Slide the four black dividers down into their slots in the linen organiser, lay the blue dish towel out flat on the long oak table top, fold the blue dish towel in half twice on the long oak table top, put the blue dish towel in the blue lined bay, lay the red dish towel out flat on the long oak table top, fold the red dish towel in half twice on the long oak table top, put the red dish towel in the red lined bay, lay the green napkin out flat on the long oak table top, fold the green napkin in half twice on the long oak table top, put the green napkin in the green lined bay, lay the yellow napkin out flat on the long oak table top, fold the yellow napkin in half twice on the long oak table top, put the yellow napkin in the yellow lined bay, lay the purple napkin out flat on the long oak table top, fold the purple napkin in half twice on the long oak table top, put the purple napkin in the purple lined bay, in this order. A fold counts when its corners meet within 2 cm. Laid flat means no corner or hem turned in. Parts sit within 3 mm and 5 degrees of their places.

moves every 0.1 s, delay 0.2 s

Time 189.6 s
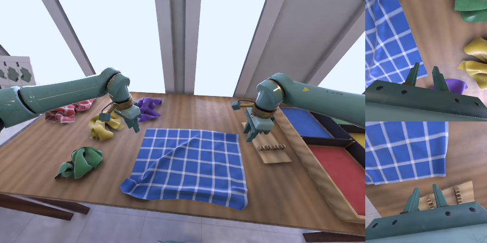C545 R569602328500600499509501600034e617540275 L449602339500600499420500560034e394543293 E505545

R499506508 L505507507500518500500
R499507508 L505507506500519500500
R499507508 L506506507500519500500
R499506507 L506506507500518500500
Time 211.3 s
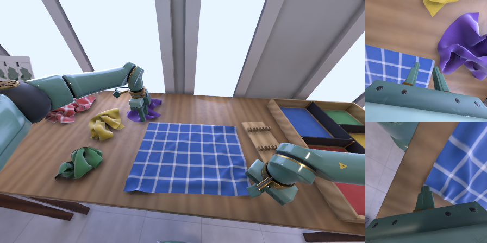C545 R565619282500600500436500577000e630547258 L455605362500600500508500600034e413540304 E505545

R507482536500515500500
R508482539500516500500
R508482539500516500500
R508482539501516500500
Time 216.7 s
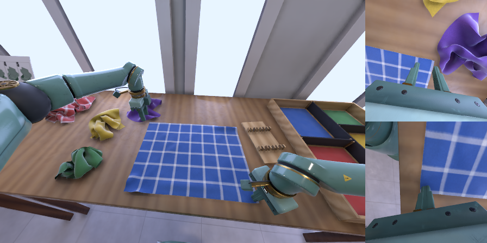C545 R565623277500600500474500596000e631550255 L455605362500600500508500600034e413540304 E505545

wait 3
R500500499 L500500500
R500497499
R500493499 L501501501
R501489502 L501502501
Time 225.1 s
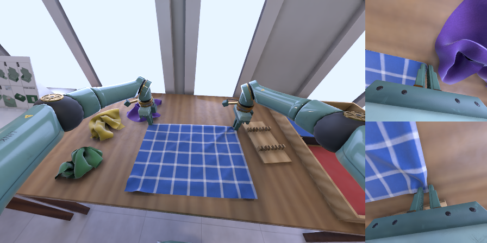C545 R572623359500600496509504600012e590552292 L458622367500600496508504600007e426550307 E505545

hold
hold
R502502499 L499502499
R501499499501500500490 L499499498501500501500
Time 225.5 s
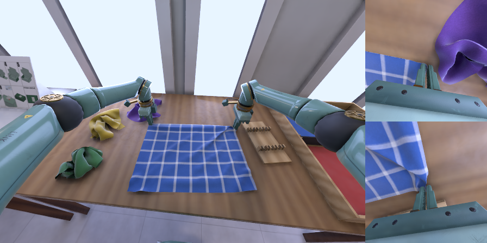C545 R572622359500600497508503600005e591551292 L459622367501600497508503600007e426550307 E505545

R501495497502500499500 L500493497502500500500
R500490496502500499500 L500488496503500500490
R499486495502500500500 L500485494
R499484493 L500484492
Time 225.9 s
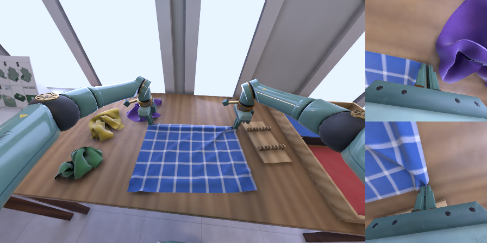C545 R572621358500600498508502600002e593550291 L458621366500600498508502600004e423549306 E505545

R499484492500500500500 L501484491
R498485493 L500485491
R498485494 L500486492
R497487493 L500487492
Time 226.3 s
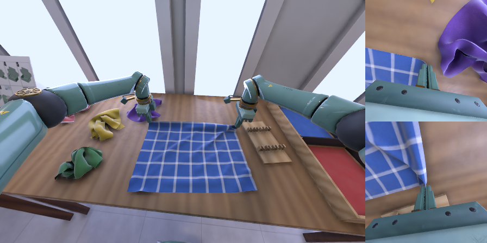C545 R571615355500600500508500600002e598547289 L459614363500600500508500600002e418545305 E505545

R498490494 L501490494
R500493496 L500493496
R500496498 L500497498
hold
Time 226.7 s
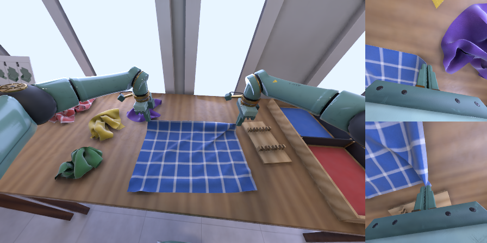C545 R570609353500600500508500600002e601544288 L459609360500600500508500600002e415542304 E505545

hold
hold
R500501501 L500500500
R501504503 L500501501
R502508505 L501504502
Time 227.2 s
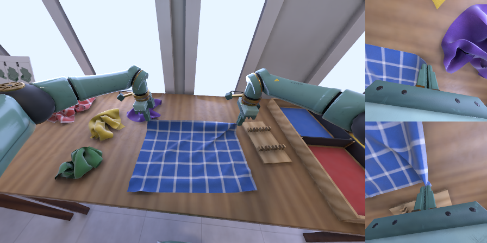C545 R570608352500600500508500600002e601543288 L459608360500600500508500600002e414541304 E505545

R503511507 L501505503
R503512509 L500506504
R502512509 L500506504
R503513509 L500506503
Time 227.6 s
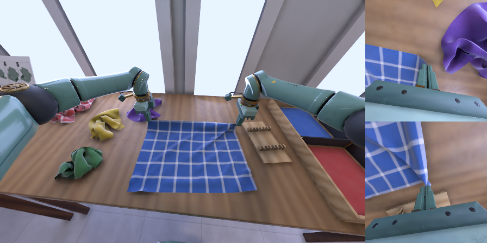C545 R571612355500600499508501600002e599545289 L459610361500600499508500600002e416542304 E505545

R503513508 L500505503
R503512507 L500505504
R502512506 L500505504
R502509504 L500504502
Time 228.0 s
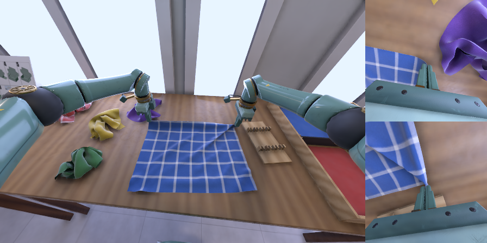C545 R572617359500600499508501600002e594548291 L459612363500600500508500600002e418544305 E505545

R501506502 L499502501
hold
hold
R501502500
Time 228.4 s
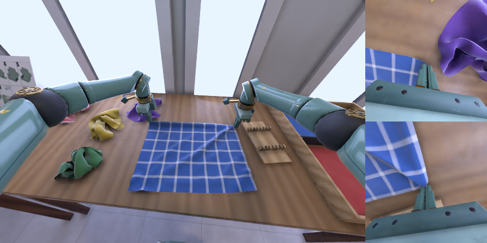C545 R573621361500600500508500600002e590551292 L459614364500600500508500600002e419545305 E505545

L500499500
hold
hold
hold
hold
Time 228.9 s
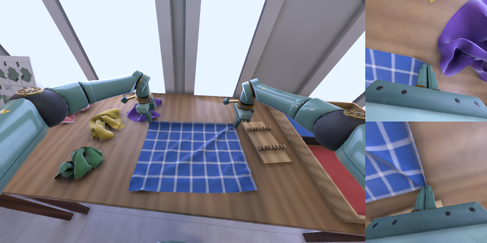C545 R573622361500600500508500600002e590551292 L459614364500600500508500600002e419545305 E505545

L500499501
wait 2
L500500499
hold
R501502499500500500534
